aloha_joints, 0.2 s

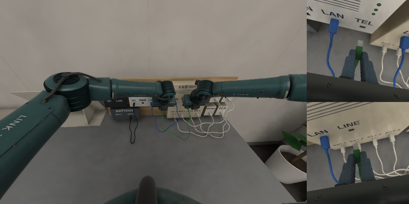R joints 109 45 -122 102 -112 53 -112, 574 -229 953, 53 -1 -85, -2 -100 0, 12. L joints 96 -2 -106 73 -111 70 -98, 574 -73 952, 52 0 -85, 0 -100 0, 12. Torso joints 391. Base. Camera 116 -4 1334, 80 -4 -60, -5 -100 0
[1.679, -0.030, -1.843, 1.271, -1.940, 1.214, -1.715, 0.10, 1.899, 0.784, -2.127, 1.782, -1.956, 0.931, -1.951, 0.10, 0.391, 0.000, 0.000, 0.000]

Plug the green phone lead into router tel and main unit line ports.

[1.664, -0.048, -1.843, 1.196, -1.933, 1.190, -1.768, 0.00, 1.878, 0.756, -2.118, 1.716, -1.935, 0.912, -1.987, 0.00, 0.391, 0.000, 0.000, 0.000]
